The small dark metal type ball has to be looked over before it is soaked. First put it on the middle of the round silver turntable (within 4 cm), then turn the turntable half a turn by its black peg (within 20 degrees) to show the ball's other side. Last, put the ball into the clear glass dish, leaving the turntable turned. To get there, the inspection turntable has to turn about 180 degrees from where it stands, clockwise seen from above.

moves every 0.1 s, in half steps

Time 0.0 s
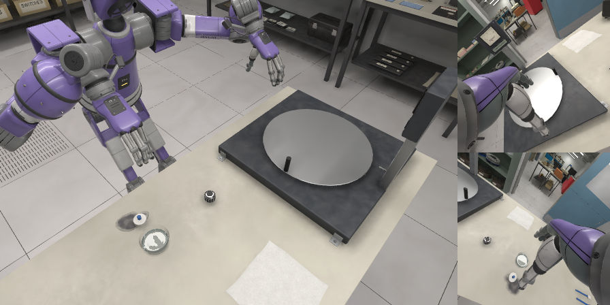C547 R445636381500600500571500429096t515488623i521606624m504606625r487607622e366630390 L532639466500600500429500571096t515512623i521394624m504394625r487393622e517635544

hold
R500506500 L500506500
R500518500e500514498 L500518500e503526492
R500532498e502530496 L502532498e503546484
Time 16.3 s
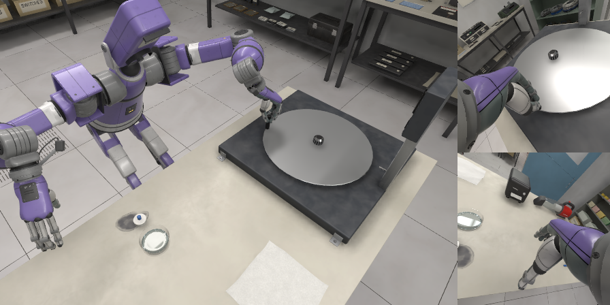C547 R395672348500600500535500406096t515488623i521606624m504606625r487607622e328660402 L544683464497599488403494475004t516462623i521447624m504438626r488447622e521646538

L532496555516534495500m501508497
L536496551515534493500t499495499r500501500
L542496552515534491500t498494498m501508497
L546496550515534489500m500508497
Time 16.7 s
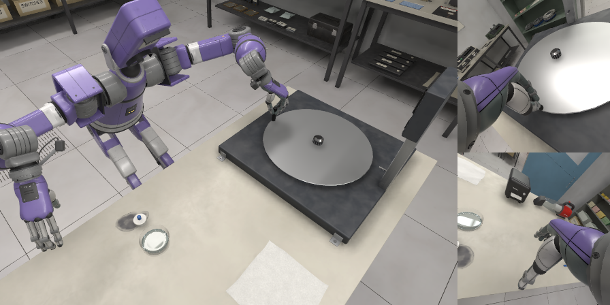C547 R395672348500600500535500406096t515488623i521606624m504606625r487607622e329661401 L552683476500600500400500500004t516462623i521448624m504439626r488447622e519649550

L548496544515534489500r500501500
L551496540513534489500t499493498
L551496536511534489500m501509496
L553496533511534487500i500503500
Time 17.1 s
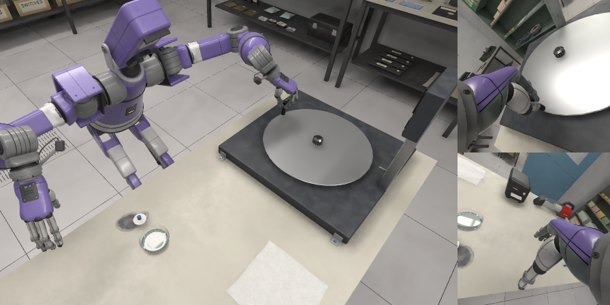C547 R395672348500600500535500406096t515488623i521606624m504606625r487607622e329661401 L562683484508599509403506524004t515462624i521448624m504439626r488448622e517652559

L558496529511536485500
L560498525511536485500
L564500523509534485500t499491497r500501500
L565500519507534485500
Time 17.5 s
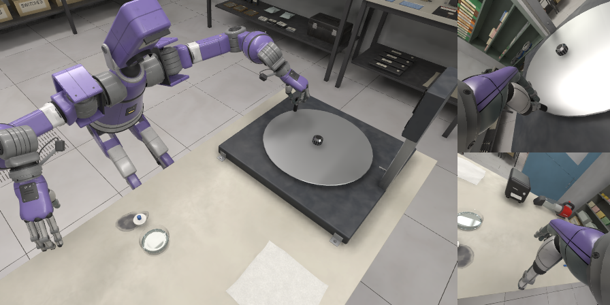C547 R395672348500600500535500406096t515488623i521606624m504606625r487607622e329661401 L575683490521597513414512549003t515463624i521450624m504439626r488448622e515655564

L563500513505534484500
L565500510505534482500
L568502506505534482500e500500500
L566502502504534482500e500498496
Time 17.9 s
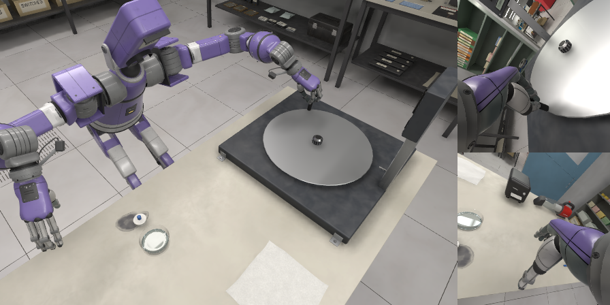C547 R395672347500600500535500406096t515488623i521606624m504606625r487607622e328661402 L590683492535593510431518570003t515462624i521450624m504438626r488449622e515656565

L564502497502534482500t499493498i500502499m500511496
L563502491502534482500
L565502487502534482500
L564502481500534482500
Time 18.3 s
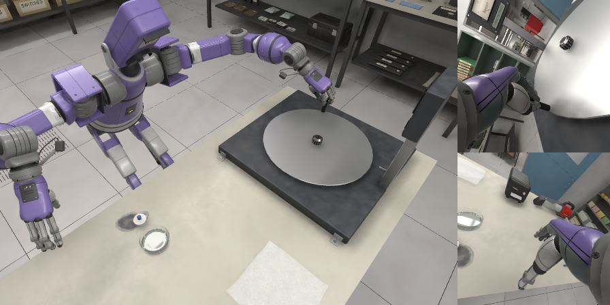C547 R395672347500600500535500406096t515488623i521606624m504606625r487607622e328660402 L603683489547588501453524585003t515462624i521450624m504438627r488449622e517656560

L560502479498534482500t499495498i499501499m500510495
L554502476497530484500t499496499i499500500m500510496
L550502478497526484500t500497499
L540500481497520488500t500496499i500501500
